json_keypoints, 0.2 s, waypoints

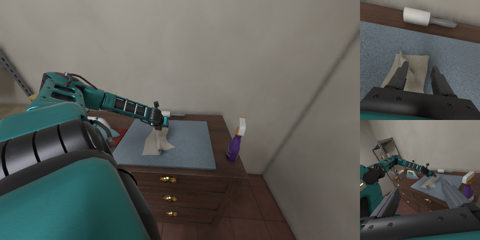R 346 -53 386, -5 99 -10, 99 4 -14, 94. L 407 581 91, 47 47 -75, 70 -71 0, 53. Camera 98 67 532, 54 62 -56, 75 -66 0
{"right": {"points": [352.6, -171.8, 397.9, 289.9, -54.8, 393.7, 402.7, -50.4, 377.7]}, "left": {"points": [349.9, 524.7, 180.8, 432.1, 555.1, 91.2, 381.3, 606.8, 91.4]}}

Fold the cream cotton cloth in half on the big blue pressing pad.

{"right": {"points": [352.5, -172.0, 398.1, 289.7, -55.0, 393.8, 402.5, -50.6, 377.9]}, "left": {"points": [352.8, 479.3, 184.8, 435.9, 502.3, 92.5, 382.9, 560.2, 92.6]}}
